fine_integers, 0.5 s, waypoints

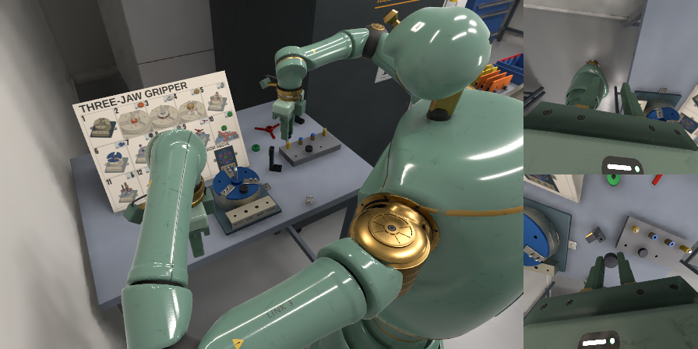R 467 -139 132, 0 -1 -100, 11 -99 1, 23. L 400 322 169, -1 1 -100, 83 -56 -1, 38. Base. Camera 77 567 685, 42 -62 -67, -83 -56 0
46697,-13926,13156,31271,1782,-57,2347,39951,32164,16935,-27622,-14760,68,3836,0,0,0

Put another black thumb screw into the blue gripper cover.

49045,-7003,14884,26958,16113,12,36,39943,32178,16939,-27628,-14764,73,3836,-5,-12,0
